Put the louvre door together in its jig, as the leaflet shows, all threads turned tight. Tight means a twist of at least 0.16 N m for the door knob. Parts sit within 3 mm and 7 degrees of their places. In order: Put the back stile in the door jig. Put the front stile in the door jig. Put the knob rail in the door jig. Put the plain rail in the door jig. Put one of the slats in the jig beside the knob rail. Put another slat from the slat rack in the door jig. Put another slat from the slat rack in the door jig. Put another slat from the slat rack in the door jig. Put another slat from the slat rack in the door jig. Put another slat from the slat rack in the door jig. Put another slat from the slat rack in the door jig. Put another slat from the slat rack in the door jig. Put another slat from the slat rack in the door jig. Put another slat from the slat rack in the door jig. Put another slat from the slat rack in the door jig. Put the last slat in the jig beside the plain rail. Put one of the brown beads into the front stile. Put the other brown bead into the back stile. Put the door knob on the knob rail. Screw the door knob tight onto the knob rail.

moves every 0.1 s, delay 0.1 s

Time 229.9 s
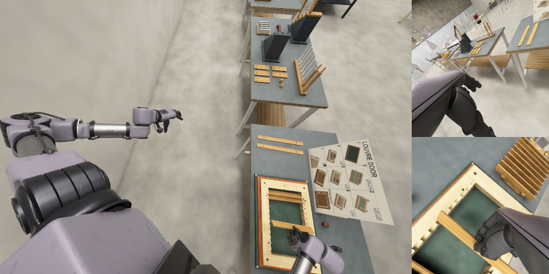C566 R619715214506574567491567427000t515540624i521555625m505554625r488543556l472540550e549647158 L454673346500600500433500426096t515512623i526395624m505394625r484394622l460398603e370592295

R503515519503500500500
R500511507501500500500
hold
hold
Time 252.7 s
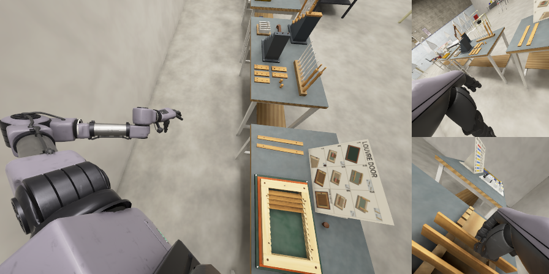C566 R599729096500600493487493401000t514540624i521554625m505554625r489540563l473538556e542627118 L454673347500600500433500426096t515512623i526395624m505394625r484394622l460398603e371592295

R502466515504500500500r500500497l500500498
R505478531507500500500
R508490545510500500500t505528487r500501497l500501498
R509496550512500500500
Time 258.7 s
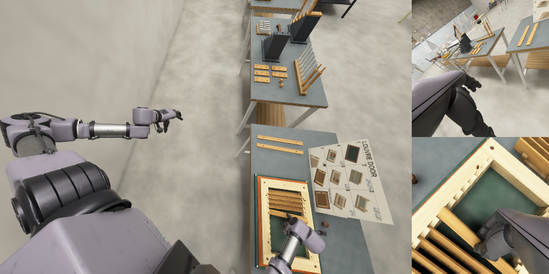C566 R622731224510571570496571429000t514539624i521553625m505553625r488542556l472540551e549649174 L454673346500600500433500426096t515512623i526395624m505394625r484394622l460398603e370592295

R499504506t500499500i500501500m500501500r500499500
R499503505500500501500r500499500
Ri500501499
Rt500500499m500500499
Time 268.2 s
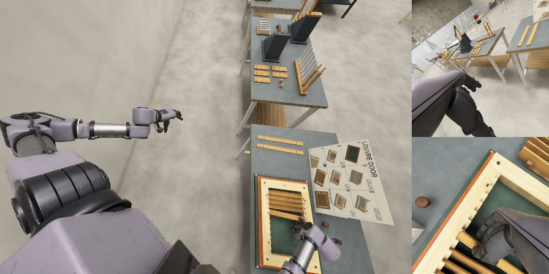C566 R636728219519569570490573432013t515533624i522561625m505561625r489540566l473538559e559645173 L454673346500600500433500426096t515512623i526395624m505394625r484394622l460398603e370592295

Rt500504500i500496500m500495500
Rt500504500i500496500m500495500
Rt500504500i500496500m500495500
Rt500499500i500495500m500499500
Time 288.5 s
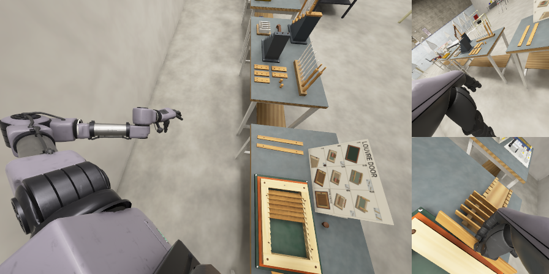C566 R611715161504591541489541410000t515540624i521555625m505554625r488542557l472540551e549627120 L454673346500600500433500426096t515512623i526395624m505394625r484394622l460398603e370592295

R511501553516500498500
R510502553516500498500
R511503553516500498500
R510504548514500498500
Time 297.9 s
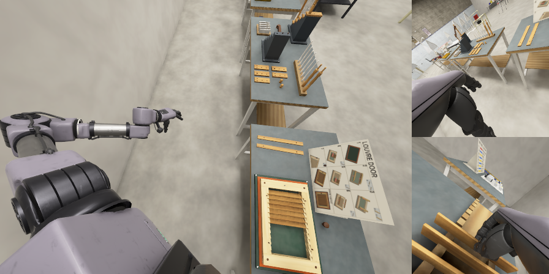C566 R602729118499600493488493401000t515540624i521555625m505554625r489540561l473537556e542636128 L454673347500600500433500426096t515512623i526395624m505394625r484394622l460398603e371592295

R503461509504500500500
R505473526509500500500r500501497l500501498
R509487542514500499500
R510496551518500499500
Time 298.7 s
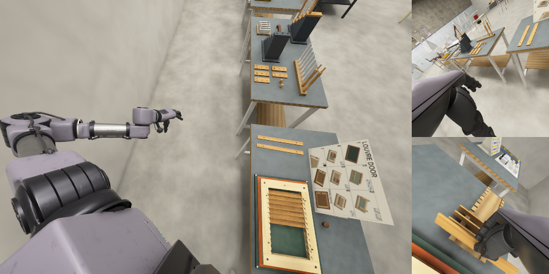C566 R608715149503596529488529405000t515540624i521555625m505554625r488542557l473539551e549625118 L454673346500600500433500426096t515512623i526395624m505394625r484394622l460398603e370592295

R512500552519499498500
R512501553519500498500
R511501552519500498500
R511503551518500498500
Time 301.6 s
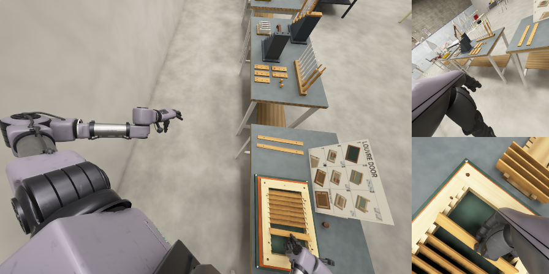C566 R619727200513570570493571430000t514540624i521555625m505554625r488543556l472540551e546645148 L454673346500600500433500426096t515512623i526395624m505394625r484394622l460398603e371592295

R501504506
R502506508
R502507509
R503507511
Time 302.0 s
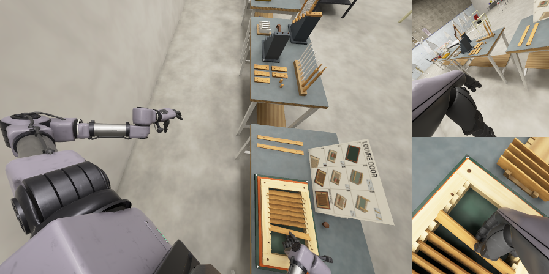C566 R619729203513570570493571430000t515540624i521554625m505554625r488543556l472540551e546646151 L454673346500600500433500426096t515512623i526395624m505394625r484394622l460398603e371592295

R502509513
R501508513
R500507510t505522491i499488495m500490495
Rt501508498i500496499m500497499
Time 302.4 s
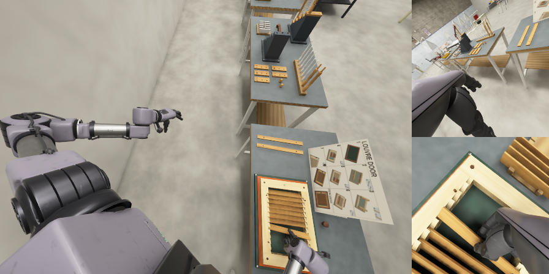C566 R619730205513570570494571430000t514539624i521554625m505553625r488543556l472540551e547647155 L454673346500600500433500426096t515512623i526395624m505394625r484394622l460398603e370592295

Rt499500500i500501500m500501500
Rt499499500
Ri500500499
Rt500499499i500500499m500500499
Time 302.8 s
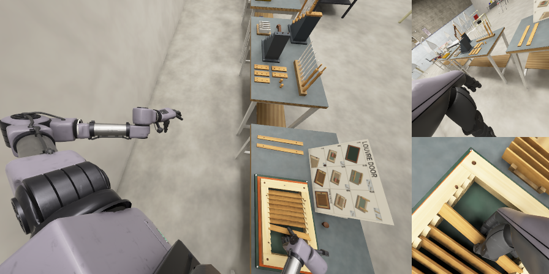C566 R619732207513570570493571430003t514538624i521556625m505555625r488543556l472540551e547647157 L454673346500600500433500426096t515512623i526395624m505394625r484394622l460398603e370592295

Rt500497500i500502500m500502500
Rt501495500i500505500m500505500r500499503l500499503
Rt501496500i501506500m500506500r500498506l501498505
R500500500i500503500m500503500r500497507l501498505
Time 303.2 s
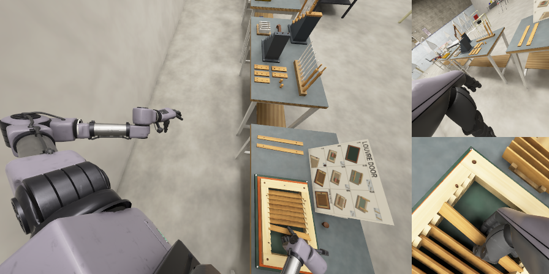C566 R619732207513570570493571430010t514534624i522559625m505559625r488542557l472539552e547647157 L454673346500600500433500426096t515512623i526395624m505394625r484394622l460398603e371592295

R500499499r500499506l500499505
R499491493m500502501r500500504l500500504
R498481486r500500503l500500503
R497468481499499501500l500500502
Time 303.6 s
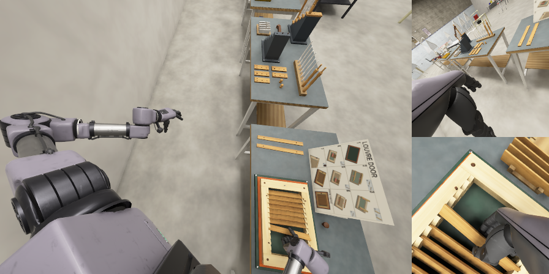C566 R619729205513570570493571430014t515533624i522561625m505561625r489540565l473538558e546647155 L454673346500600500433500426096t515512623i526395624m505394625r484394622l460398603e371592295

R496461480497499501500
R494470470492500502500i500499500
R491484459488500503500m500499500
R490493452485500503500
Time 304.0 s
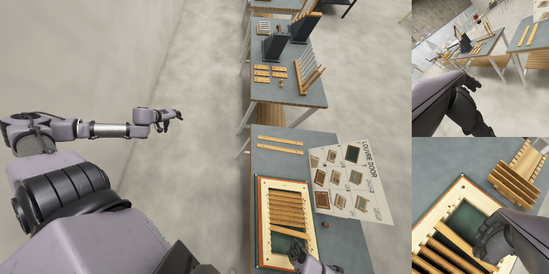C566 R617716193511576564492565424014t515533624i522561625m505562626r489540566l473538560e547641140 L454673346500600500433500426096t515512623i526395624m505394625r484394622l460398603e370592295

R490498451484500503500
R489499451484500503500
R490499452484500503500
R490499452483500503500
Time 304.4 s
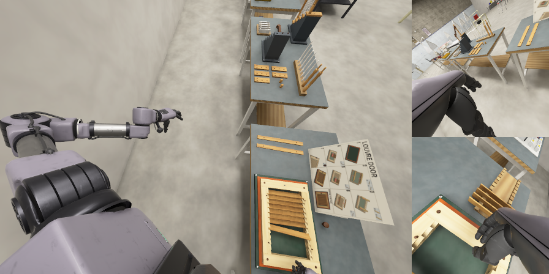C566 R612715171508590544490544411014t515533624i522561625m505561626r489540566l473538560e547634129 L454673346500600500433500426096t515512623i526395624m505394625r484394622l460398603e371592295

R490500452483500503500
R490500451483500503500
R489500450483501503500
R489500450483501503500
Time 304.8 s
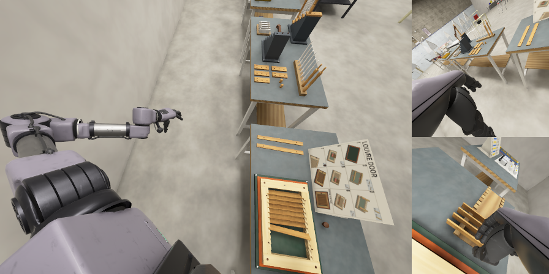C566 R608715149504598520488520403014t515533624i522561625m505561625r489540566l473538560e547630123 L454673346500600500433500426096t515512623i526395624m505394625r484394622l460398603e370592295

R490502453484500503500
R491511459486500503500
R492521466488500502500
R495525481492500501500
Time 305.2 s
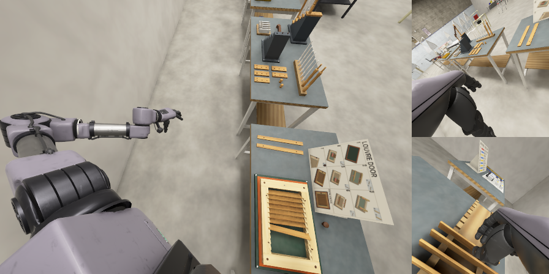C566 R603718128499600498487498401014t515533624i522561625m505561626r489540566l473538560e544629121 L454673346500600500433500426096t515512623i526395624m505394625r484394622l460398603e370592295

R498524493
R500514500
R500505501
hold
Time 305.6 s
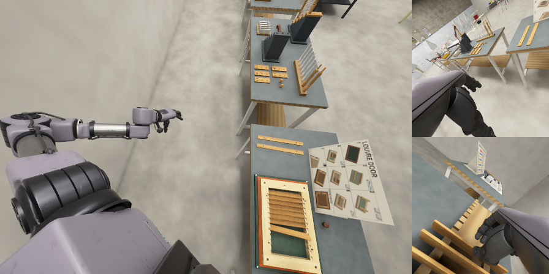C566 R603726124499600493488493401014t515533624i522561625m505561626r489540566l473538560e542635128 L454673346500600500433500426096t515512623i526395624m505394625r484394622l460398603e371592295

hold
R501489501
R502477503501500500500
R507473513505500499500
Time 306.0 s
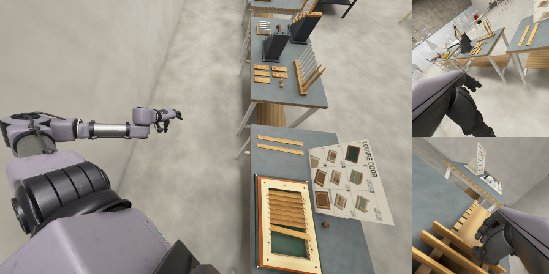C566 R603723125499600493488493401014t515533624i522561625m505561626r489540566l473538560e542634127 L454673347500600500433500426096t515512623i526395624m505394625r484394622l460398603e371592295

R512477527511501497500
R517486538515501497500
R519495544517501497500
R520499546517501496500
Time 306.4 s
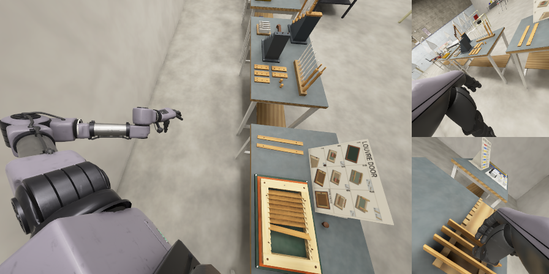C566 R608715138503599510487510401014t515533624i522561625m505561626r489540566l473538560e547627120 L454673346500600500433500426096t515512623i526395624m505394625r484394622l460398603e370592295

R520500546517501496500
R520500544517501496500
R520500544518501496500
R519500544518500496500
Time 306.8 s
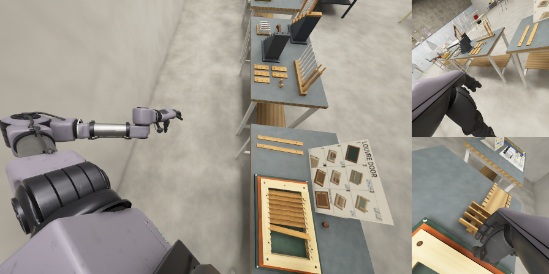C566 R617715159509593534486535407014t515533624i522561625m505561626r489540566l473538560e551630124 L454673346500600500433500426096t515512623i526395624m505394625r484394622l460398603e370592295

R519500544517500496500
R519500546517501496500
R520501545517501496500
R519506542516501496500
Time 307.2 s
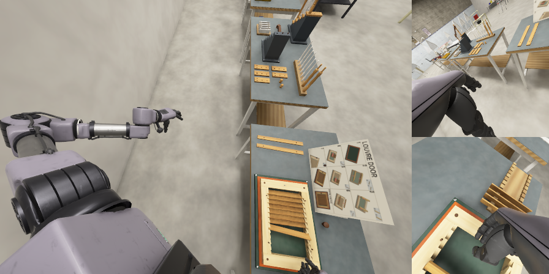C566 R626714179515581557488558420014t515533624i522561625m505561626r489540566l473538560e554633131 L454673346500600500433500426096t515512623i526395624m505394625r484394622l460398603e370592295

R516511538514501496500
R510516525509500497500
R504519511
R500513503
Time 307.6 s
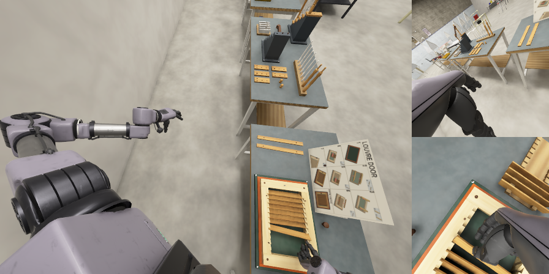C566 R632719193518569570491572431014t515533624i522561625m505561626r489540566l473538560e555639142 L454673346500600500433500426096t515512623i526395624m505394625r484394622l460398603e370592295

hold
hold
R500500499
hold
R501504503500501500500
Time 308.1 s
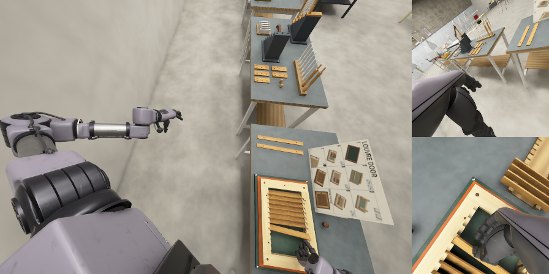C566 R632722194519569570491572431014t515533624i522561625m505561626r489540566l473538560e555640145 L454673346500600500433500426096t515512623i526395624m505394625r484394622l460398603e370592295

R503511510
R503515515500501501500
R503513515
R503509509
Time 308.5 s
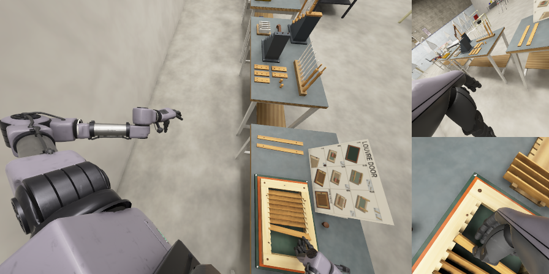C566 R633725197519569570490572431014t515533624i522561625m505561626r489540566l473538560e555643151 L454673347500600500433500426096t515512623i526395624m505394625r484394622l460398603e370592295

R501504504
hold
R500500500
Rt500502500i500497500m500496499
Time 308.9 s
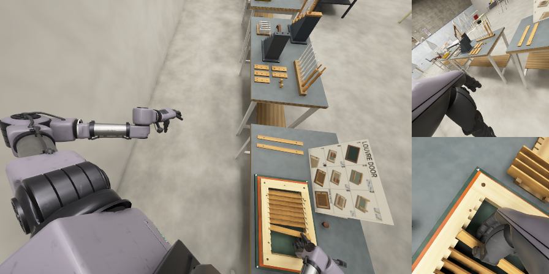C566 R633728200519569569489572431014t515533624i522561625m505561626r489540566l473538560e556644156 L454673346500600500433500426096t515512623i526395624m505394625r484394622l460398603e370592295

Rt500504500i500496500m500495499
Ri500496500m500495500
Rt500503500i500495500m500496500
Rt500503500i500496500m500496500
Rt500499500i500495500m500495500
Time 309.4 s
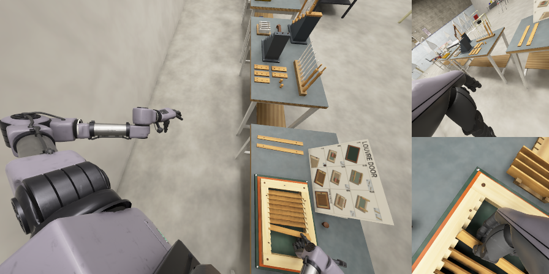C566 R633728200519569569489572431005t515536624i521557625m505556625r489540566l473538560e556644156 L454673346500600500433500426096t515512623i526395624m505394625r484394622l460398603e370592295

Rt500501500i500499500m500499500
Rt502512496i500495498m500496497r500500499l500500499
Rt503524490i499491495m500491494r500500497l500500497
Rt504530486i499486493m500487492
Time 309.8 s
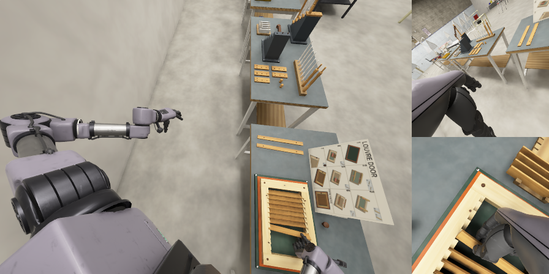C566 R633728200519569569489572431003t515536624i521554625m505554625r489540566l473538560e556644156 L454673346500600500433500426096t515512623i526395624m505394625r484394622l460398603e371592295

Rt504528487r500500497
Rm500486493r500500497l500500498
Rl500500498
Rr500500497l500500498
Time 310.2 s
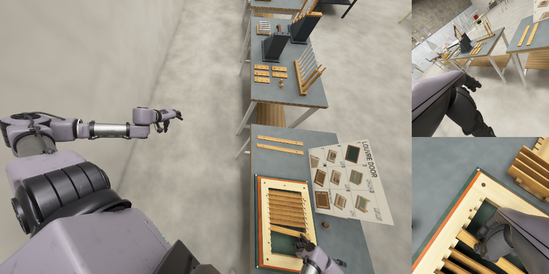C566 R633728200519569569490572431000t515539623i521553625m505554625r489540562l473538556e556644156 L454673346500600500433500426096t515512623i526395624m505394625r484394622l460398603e370592295

Rr500501497l500500498
hold
Rm500486492r500501498l500501498
R501501501500499501500
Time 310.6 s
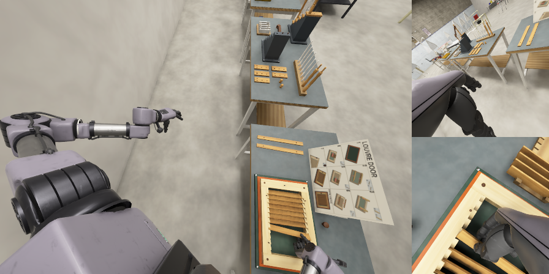C566 R633728200519569569490572431000t515539623i521553625m505553625r488541558l473538554e556644156 L454673346500600500433500426096t515512623i526395624m505394625r484394622l460398603e370592295

R502502503500497501500r500501498l500501498
R503503504501497501500
R503503505501497502500
R503503505500497503500r500501499l500501499
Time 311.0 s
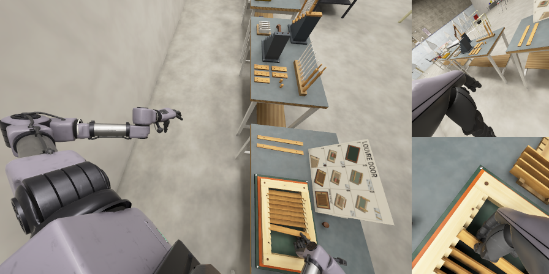C566 R634729201515569571491572431000t515539623i521553625m505553625r488542556l473539552e557643158 L454673346500600500433500426096t515512623i526395624m505394625r484394622l460398603e371592295

R503503505500497503500
R503503505500497502500
R502503504
R502503504
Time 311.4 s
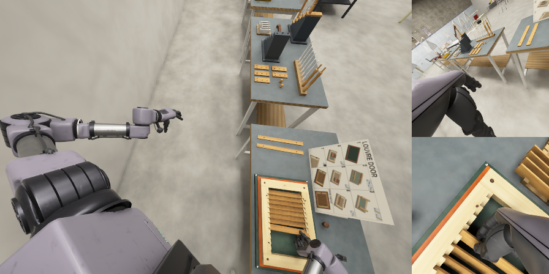C566 R634730203509570571491572431000t514539623i521553625m505553625r488543555l472540551e561643162 L454673346500600500433500426096t515512623i526395624m505394625r484394622l460398603e371592295

R501503504
R501502504
R501501503
hold
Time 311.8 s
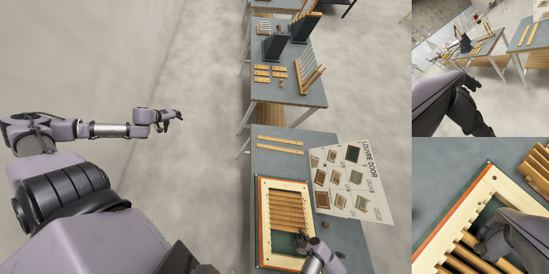C566 R635732205509570571491572431000t515539623i521554625m505553625r488543555l472540551e561643165 L454673346500600500433500426096t515512623i526395624m505394625r484394622l460398603e371592295

R501500500
hold
Rt504523490i499488495m500488493
Rt501510496i500495498m500495497
Rt500499500i500501500m500501500
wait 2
Rt500499500i500501500m500501500
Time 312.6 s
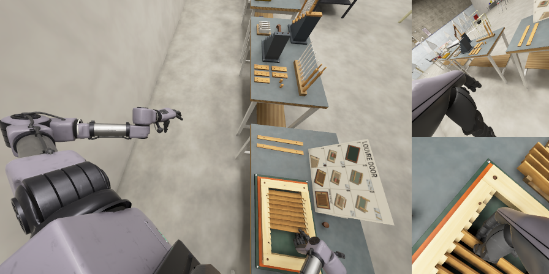C566 R635732205509570571491572431004t514537624i521555625m505555625r488543555l472540551e561643165 L454673346500600500433500426096t515512623i526395624m505394625r484394622l460398603e371592295

Rt500498500i500502500m500502500
Rt500496500i500504500m500504500
Rt500498500i500503500m500503500
Rm500503500r500499503l500499502
Rt501500500i500501500r500498506l500499504
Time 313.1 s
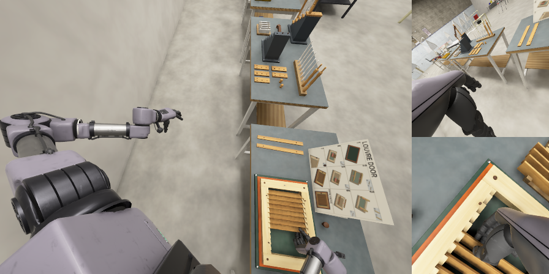C566 R635732205510570571491572431010t514534624i522559625m505559625r488543555l472540551e561643165 L454673346500600500433500426096t515512623i526395624m505394625r484394622l460398603e371592295

R499493494i500501500r500498508l500498506
R498483486t501499501i500502500m500501500l500499505
R497470481499500501500m500501500r500499504l500499504
R495460480498500501500r500500503l500500503
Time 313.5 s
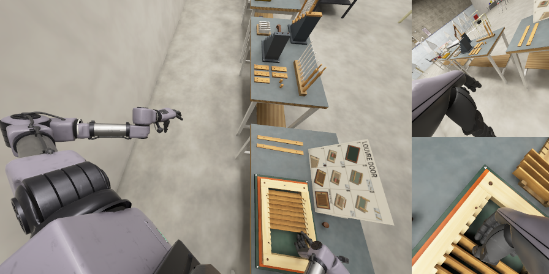C566 R634727201510570571491571430012t515533624i522560625m505561625r489540564l473538557e560643160 L454673346500600500433500426096t515512623i526395624m505394625r484394622l460398603e371592295

R490467473493499501500t500499500
R483482461488499502500
R479493455485500503500
R479497452484500503500
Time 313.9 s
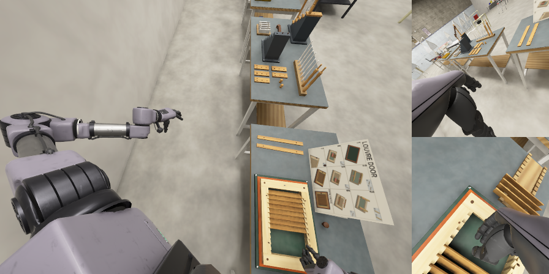C566 R629715187508579561490561421014t515532624i522561625m505561625r489540566l473538559e558638142 L454673346500600500433500426096t515512623i526395624m505394625r484394622l460398603e371592295

R479499452484500502500
R479500453484500502500
R479499453483500503500
R480499454483500503500
